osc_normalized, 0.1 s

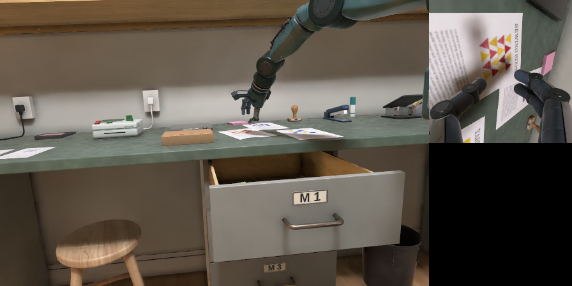R 712 332 249, 67 16 -72, 70 17 69, 31, tips 0 -23 122, 10 22 123, -10 22 123. Camera -228 532 336, 98 -8 -18, -9 -99 -5

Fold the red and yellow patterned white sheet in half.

[0.000, 0.009, -0.025, 0.000, 0.000, 0.000, 0.41, 0.000, 0.000, 0.000, 0.000, 0.000, 0.000, 0.000, 0.000, 0.000]
